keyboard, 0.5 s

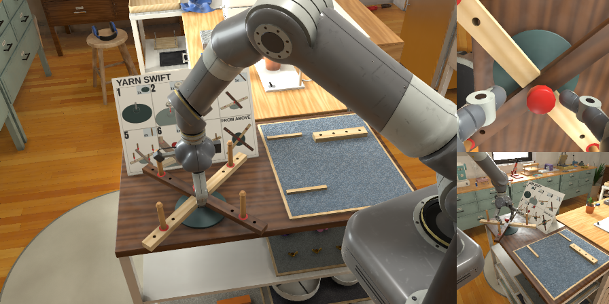R -108 790 809, -1 100 3, -20 -3 98, 61, tips 0 -43 176, 30 122 160, 0 41 178, -30 125 157. Base. Camera 885, -2 64 77, 100 4 0

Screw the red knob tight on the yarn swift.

> d7 f1 w7 q59
